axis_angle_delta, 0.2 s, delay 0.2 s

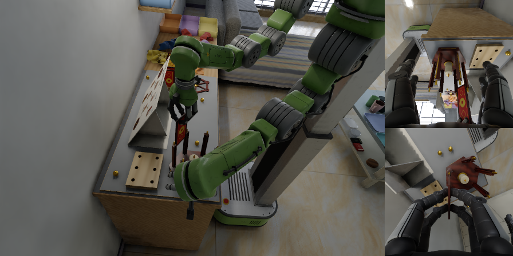R 485 198 1109, 1 -1 -100, -85 52 -1, 0, tips 19 -5 146, 18 8 146, -18 7 146, -18 -6 145. L 435 420 1035, -3 -42 -91, 100 -8 0, 126, tips 18 74 147, 18 -74 147, -18 -74 147, -18 74 147. Base. Camera 475 736 1645, -4 -68 -74, -100 -3 8

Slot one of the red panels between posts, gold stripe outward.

right position: 0.0 0.0 -1.1; thumb: 0.0 3.2 -2.2; index: 0.0 -4.4 -3.5; middle: 0.0 -4.1 -3.3; ring: 0.0 4.1 -3.3
left position: 0.0 0.0 0.0; thumb: 0.0 0.0 0.0; index: 0.0 0.0 0.0; middle: 0.0 0.0 0.0; ring: 0.0 0.0 0.0
base: 0.0 0.0 0.0
